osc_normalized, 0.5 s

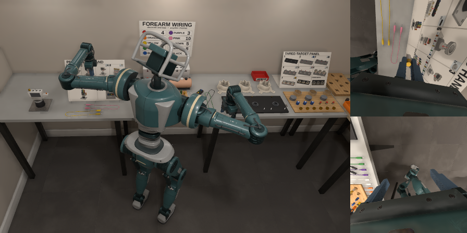R 290 -343 1023, 0 0 -100, -71 -70 0, 110. L 186 604 1038, 0 0 -100, 86 50 0, 12. Base. Camera -877 -513 2120, 65 29 -71, 46 -89 6

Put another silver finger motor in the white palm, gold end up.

[0.000, 0.000, 0.000, 0.000, 0.000, 0.000, -1.00, -0.460, 0.423, -0.015, 0.001, -0.001, 0.021, 0.99, 0.000, 0.000, 0.000]
